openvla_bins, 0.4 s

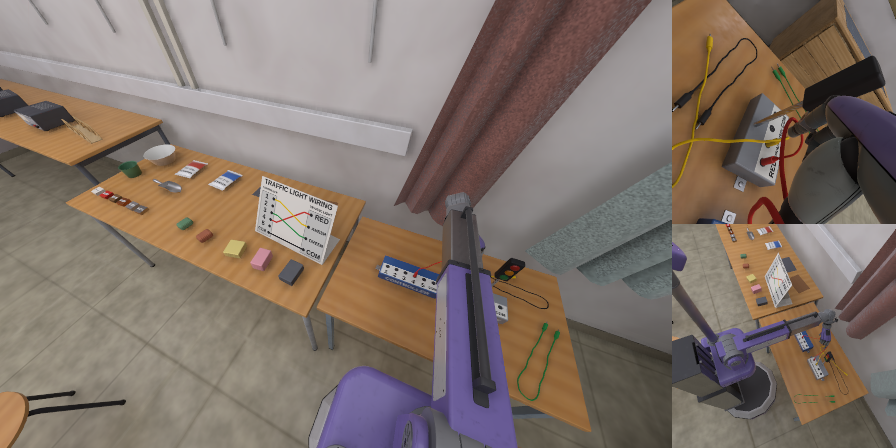R 506 125 882, -13 79 59, 82 42 -39, 71, tips 14 -17 120, 16 101 119, 6 36 86, -8 31 78, -18 32 70. Base. Head 23 49. Camera 926, 0 -66 -75

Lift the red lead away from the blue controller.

129 124 124 128 128 128 194 128 128 128 128 128 128 128 128 128 128 128 128 128 128 128 128 128 128 128 128
